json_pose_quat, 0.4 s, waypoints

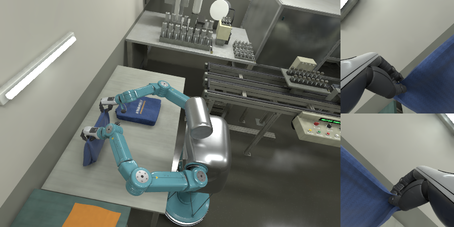R 704 -102 303, 35 2 -94, 93 6 35, 0, tips 17 38 124, 22 52 125, 4 48 126. L 703 119 302, 35 -1 -94, -94 2 -35, 3, tips 15 -34 125, 22 -51 126, 4 -52 126. Base. Camera 271 672 1219, 1 -69 -73, -98 -15 13
{"right": {"position": [0.704, -0.102, 0.303], "rotation": [0.123, 0.674, 0.716, 0.130], "gripper": 0.000, "thumb": [0.017, 0.038, 0.124], "index": [0.022, 0.052, 0.125], "middle": [0.004, 0.048, 0.126]}, "left": {"position": [0.703, 0.119, 0.302], "rotation": [0.122, -0.689, 0.703, -0.129], "gripper": 0.003, "thumb": [0.015, -0.034, 0.125], "index": [0.022, -0.051, 0.126], "middle": [0.004, -0.052, 0.126]}, "base": [0.000, 0.000, 0.000]}

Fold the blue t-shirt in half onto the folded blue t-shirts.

{"right": {"position": [0.726, -0.104, 0.348], "rotation": [0.142, 0.670, 0.713, 0.150], "gripper": 0.001, "thumb": [0.019, 0.065, 0.111], "index": [0.020, 0.037, 0.117], "middle": [0.005, 0.038, 0.120]}, "left": {"position": [0.725, 0.117, 0.348], "rotation": [0.141, -0.685, 0.699, -0.147], "gripper": 0.000, "thumb": [0.018, -0.065, 0.111], "index": [0.019, -0.031, 0.116], "middle": [0.005, -0.042, 0.120]}}
